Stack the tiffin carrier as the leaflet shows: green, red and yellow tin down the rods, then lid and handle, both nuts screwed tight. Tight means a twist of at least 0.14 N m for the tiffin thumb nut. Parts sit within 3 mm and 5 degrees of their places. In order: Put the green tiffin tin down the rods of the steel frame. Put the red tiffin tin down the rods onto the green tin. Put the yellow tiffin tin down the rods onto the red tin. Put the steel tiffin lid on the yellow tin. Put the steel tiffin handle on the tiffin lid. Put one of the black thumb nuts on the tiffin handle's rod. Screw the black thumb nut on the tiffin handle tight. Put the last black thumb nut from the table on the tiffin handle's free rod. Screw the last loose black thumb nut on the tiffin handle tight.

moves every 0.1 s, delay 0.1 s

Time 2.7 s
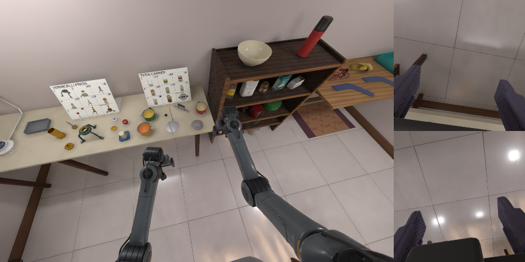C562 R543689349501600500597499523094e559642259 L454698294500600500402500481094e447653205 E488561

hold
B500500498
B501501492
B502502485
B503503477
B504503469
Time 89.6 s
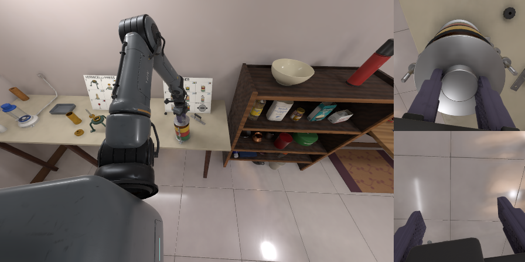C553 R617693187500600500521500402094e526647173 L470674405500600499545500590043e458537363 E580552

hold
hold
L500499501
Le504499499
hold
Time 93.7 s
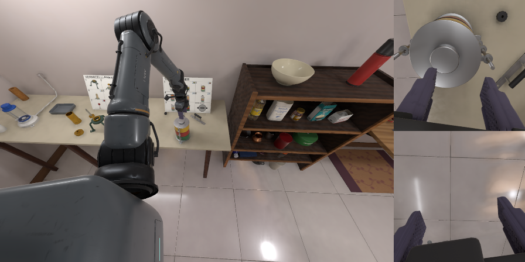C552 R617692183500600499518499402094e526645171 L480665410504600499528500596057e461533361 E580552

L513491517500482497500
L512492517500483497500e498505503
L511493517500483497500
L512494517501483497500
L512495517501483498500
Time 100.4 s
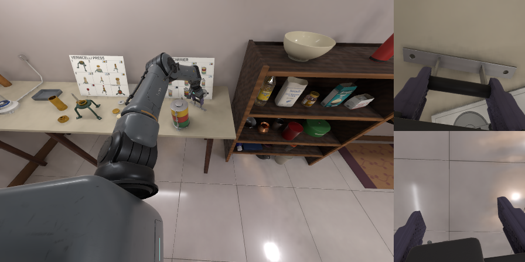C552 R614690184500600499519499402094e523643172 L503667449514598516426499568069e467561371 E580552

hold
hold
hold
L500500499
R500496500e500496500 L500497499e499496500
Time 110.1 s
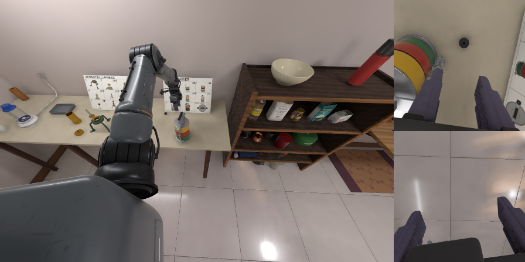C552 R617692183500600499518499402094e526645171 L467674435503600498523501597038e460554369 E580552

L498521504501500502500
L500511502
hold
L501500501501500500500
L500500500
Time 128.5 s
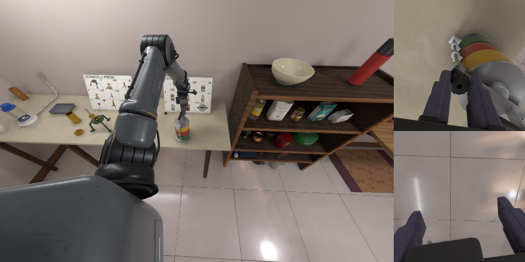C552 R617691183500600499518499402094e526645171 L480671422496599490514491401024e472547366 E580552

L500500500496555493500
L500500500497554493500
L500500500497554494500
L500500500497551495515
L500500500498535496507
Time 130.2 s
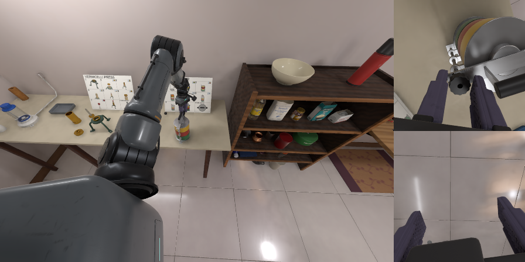C552 R617691183500600499518499402094e526645171 L480671421497599488445489417031e478548366 E580552

L500501500501446507500
L500500500501446506500
L500499500502446507500
L500500500502446507500
L500501500501446506500
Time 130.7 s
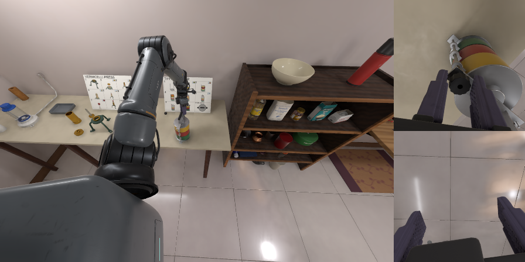C552 R617691183500600499518499402094e526645171 L480671422497599488545491411031e469548367 E580552

L499501500501445507500
L499500500501446507500
L501500500502446507500
L500500500502446507500
L500500500501446507500
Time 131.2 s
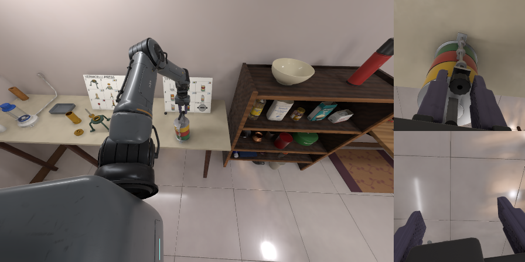C552 R617691183500600499518499402094e526645171 L479671422497599488600502494031e461552368 E580552

L499500500501446506500e491509502
L500500500502445506500
L500500500502445507500
L500500500501446507500
L500500500501446506500
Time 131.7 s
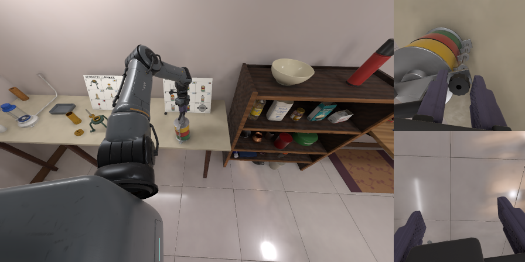C552 R618692183500600499518499402094e526645171 L478672421498599488554511583031e455558369 E580552

L500500500501446506500
L499500500501446507500
L500500500501445507500
L500500500501445507500
L500500500501446507500
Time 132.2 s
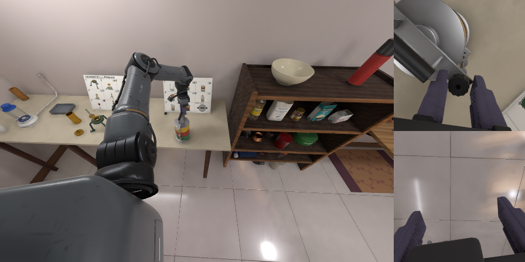C552 R617692183500600499518499402094e526645171 L479672420498599488455510589031e452563370 E580552

L500501500501449506484
L500500500501466504500
L500500500501484502500
hold
L499500500500499500500
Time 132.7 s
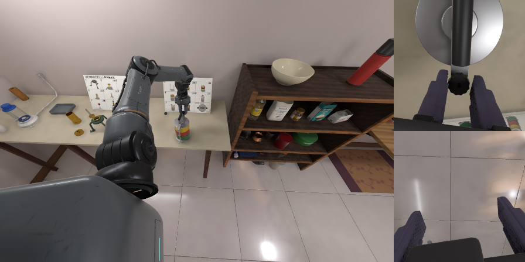C552 R617692183500600499518499402094e526645171 L480672420498599488406502535024e451566370 E580552

hold
hold
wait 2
L500500500499523497500
L500500500499546494500
L500500500498554493500
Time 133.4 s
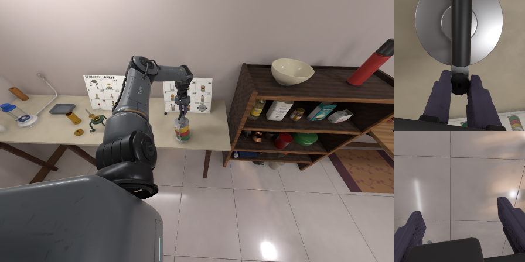C552 R618692183500600499518499402094e526645171 L479672420497599488412503547023e451566370 E580552

L500500500498555492500
L501500499497555492500
L500500499496555493500
L500500499496555493500
L501500499496554492500e507488499
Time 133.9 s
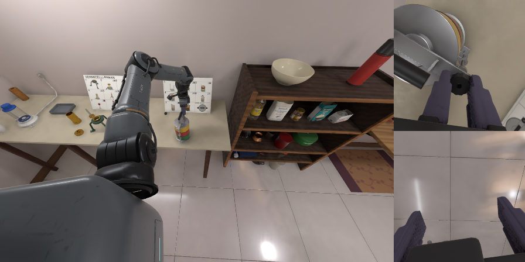C552 R617692183500600499518499402094e526645171 L478672421496599489496510599024e453562369 E580552

L500500499497554493500
L500500500498555494500
L500500500498555494500
L499500500498554494500
L499499501498554494500
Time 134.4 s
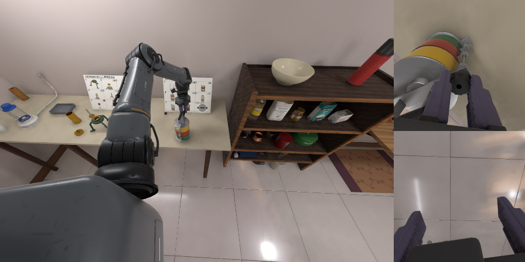C553 R617691183500600499518499402094e526645171 L479672421497599488585508552024e457555369 E580552

L499499501498555494500
L500499501498555493500
L500499501499554493500
L500499501499554493500
L500499500498555492500
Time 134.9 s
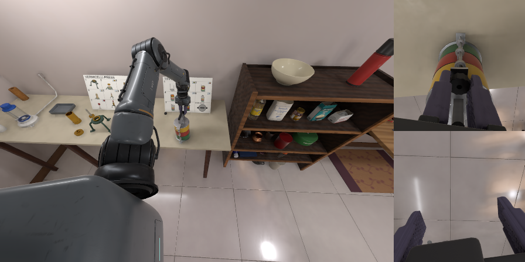C552 R617691183500600499518499402094e526645171 L479672422496599488588498453023e465550368 E580552

L500499500497555492500
L501500500497554492500
L501500499496554492500
L501500499496554492500
L501500499496555493500
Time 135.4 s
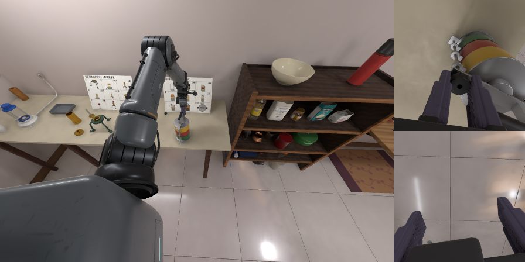C552 R617691183500600499518499402094e526645171 L480672422496599490504491401024e473547366 E580552

L500500499496555493500
L500500499497554494500
L500500499497551494515
L500500499497534496507
L500500499498516499500
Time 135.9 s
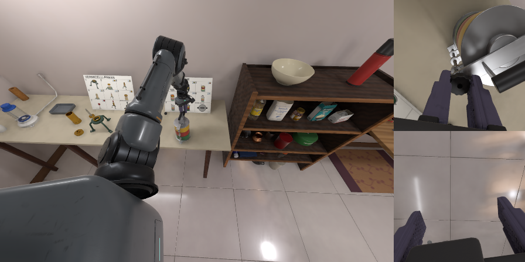C552 R617691183500600499518499402094e526645171 L480672421498599490416493446024e481549365 E580552

hold
L500500499499501500500
hold
hold
hold
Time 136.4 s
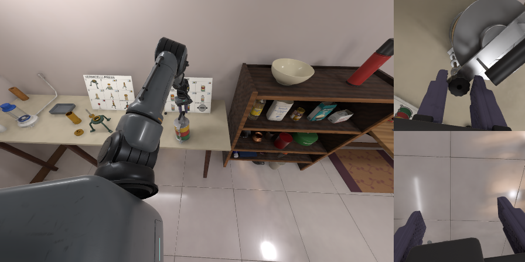C552 R617691183500600499518499402094e526645171 L480672420498599488409493459031e482550366 E580552

hold
L500500500501477503500
L499500501502454506500
L500500500501446507500
L500500500501445506500
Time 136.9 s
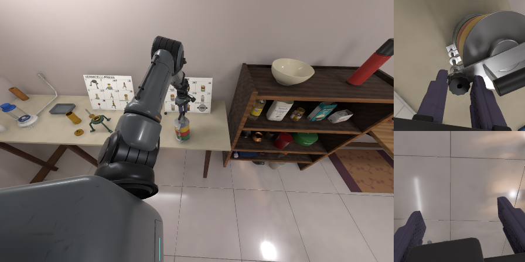C552 R617691183500600499518499402094e526645171 L480672421497599489437489423031e479549366 E580552

L500499500502445506500
L500500500502446507500
L500500500501446507500
L500500500501446507500
L500500500502446507500
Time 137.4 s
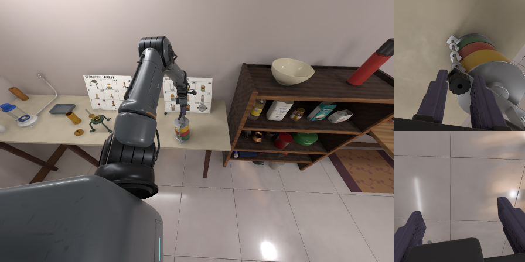C552 R618691183500600499518499402094e526645171 L480672422497599488535490407031e470548367 E580552

L500500500502445507500
L500500500501446506500
L500500501501446506500
L500500500501446507500
L500500500502446507500
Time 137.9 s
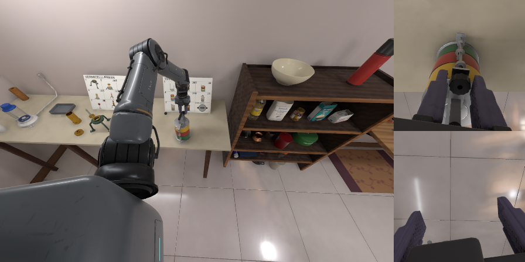C552 R617691183500600499518499402094e526645171 L479672422498599488599500484031e462552368 E580552

L500500500502446507500
L500501500501446507500
L500501500501445507500
L500500500501445506500
L500500500502446506500
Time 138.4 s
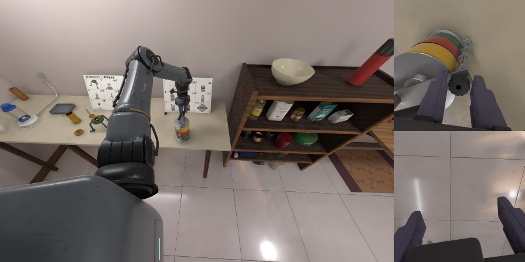C552 R618691183500600499518499402094e526645171 L478672421498599488563511577031e456558369 E580552

L499500500501446507500
L499500500501446507500
L500501500501446507500
L500501501501445507500
L500500500501445506500
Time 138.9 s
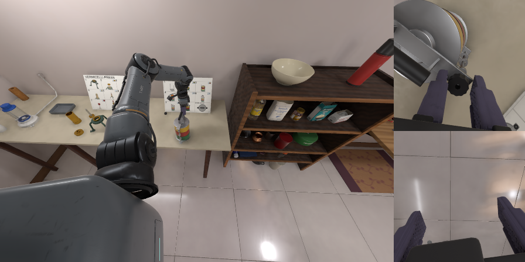C552 R617691183500600499518499402094e526645171 L479672420498599488465510593031e452564370 E580552

L500500500502446506500
L500500500502449506483
L500500499501466504500
L500499500500484502500
hold
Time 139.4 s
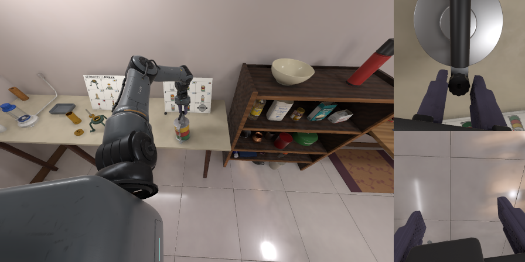C552 R617691183500600499518499402094e526645171 L479672420498599489407502537027e451566370 E580552

hold
L500500500500500500500
hold
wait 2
L500500501499523498500
L500500501499546495500
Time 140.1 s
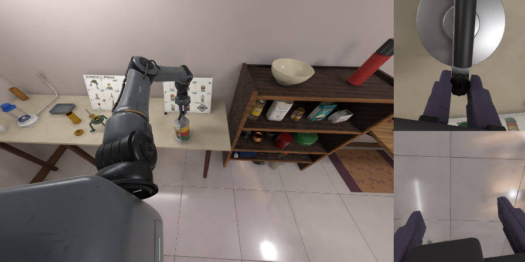C552 R617691183500600499518499402094e526645171 L480672420498599488406502534023e451566370 E580552

L500500500498554493500
L500500500497555492500e503490500
L500500500497555492500
L501499499496555492500
L501499499496555492500
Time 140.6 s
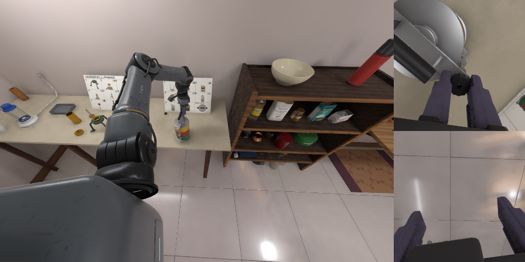C552 R618692183500600499518499402094e526645171 L478672421496599490475509596024e453563370 E580552

L501499499496554492500
L500499499497554493500
L499499500497555494500
L500499500497555494500
L500499500498554494500
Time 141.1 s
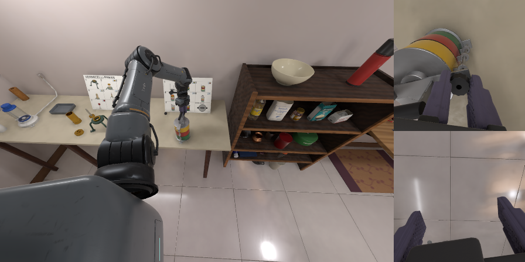C553 R617692183500600499518499402094e526645171 L478673421497599489572510569024e456558369 E580552

L499499500498554494500
L499499501498555494500
L499499501498555493500
L500500501499555493500
L500500501499554493500
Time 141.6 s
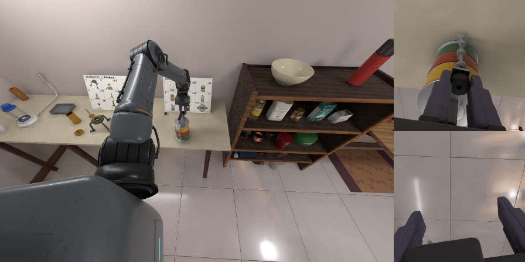C553 R618692182500600499518499402094e526645171 L479673422496599487596500473023e462552368 E580552

L500500501498554492500
L501500500497555491500
L501500499497555491500
L501500499496554492500
L501500499496554493500
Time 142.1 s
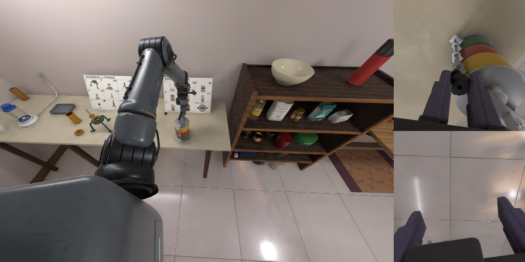C553 R617693187500600499521499402094e526647173 L473674423496599490526492404024e466550367 E580552

L500499500496555493500
L500499500496554493500
L500499500497554494500
L500499500497551494514
L500499499497534496507
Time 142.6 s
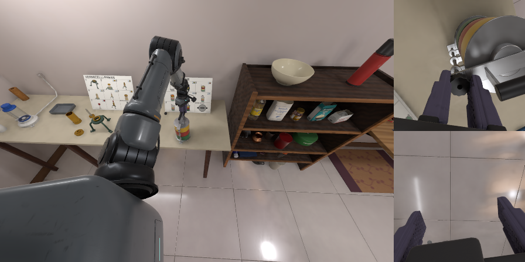C553 R617692183500600499518499402094e526645171 L480673421498599490428491431024e479549366 E580552

L500499499498516499500
hold
L500499500499501500500
L500500500500500500500
hold
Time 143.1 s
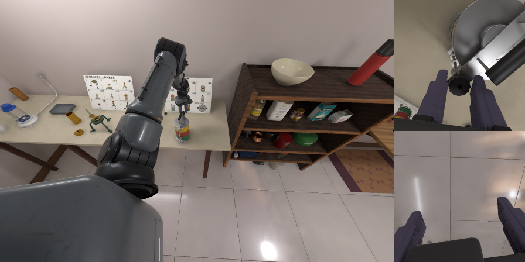C552 R618692183500600499518499402094e526645171 L480672420498599488409493459031e481550366 E580552

hold
hold
L499500500500477503500
L499500500501454506500
L500500500502446506500
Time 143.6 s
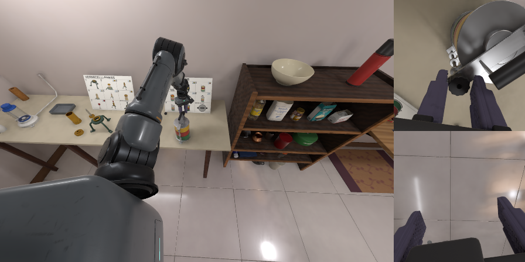C552 R618692183500600499518499402094e526645171 L480672421497599488422491438031e480550366 E580552

L500500500502445506500
L500501500501445507500
L500500500501446507500
L500500500502446507500
L501500501502446507500
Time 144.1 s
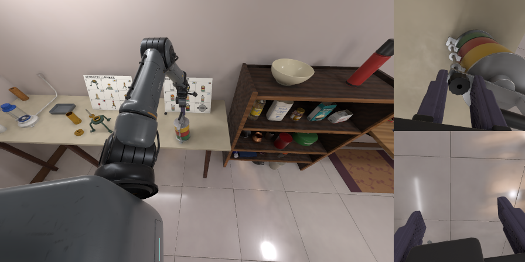C552 R617692183500600499518499402094e526645171 L480673421497599488515489402031e471549367 E580552

L501500501501446506500
L501499500501445506500
L500500500502445507500
L499500500502446507500e490506502
L500500500501446507500
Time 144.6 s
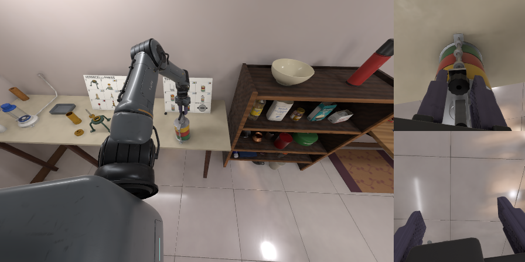C552 R617692183500600499518499402094e526645171 L479673422497599488593498464031e463552368 E580552

L500500500501446507500
L500500500501446507500
L499500500502446507500
L500501500502445506500
L500500500501445506500
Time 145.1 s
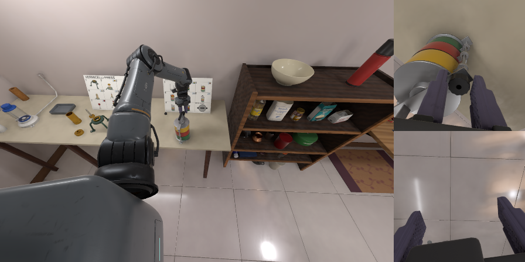C552 R617692183500600499518499402094e526645171 L478673421497599488578510562031e457557369 E580552

L500500500501446507500
L500500500501446507500
L500500499501446506500
L499500500501446507500
L500500500501446507500
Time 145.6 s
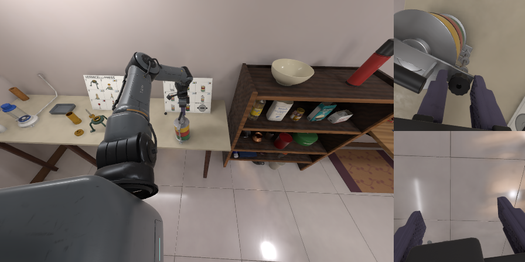C552 R617692183500600499518499402094e526645171 L478673420498599488485512598031e453563370 E580552

L501500499502445507500
L500499500502445507500
L500500500501449506483
L500500500501466504500
L500500500500484502500
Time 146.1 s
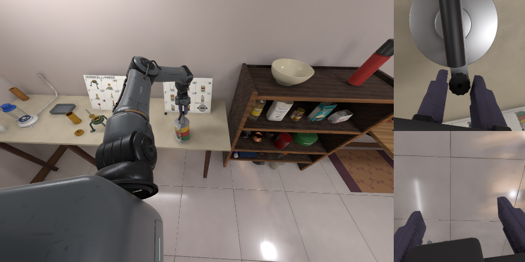C552 R617692183500600499518499402094e526645171 L479672420497599488409503542031e451566370 E580552

L500500500500495500500
L500501500
L500501500500500500500
hold
hold
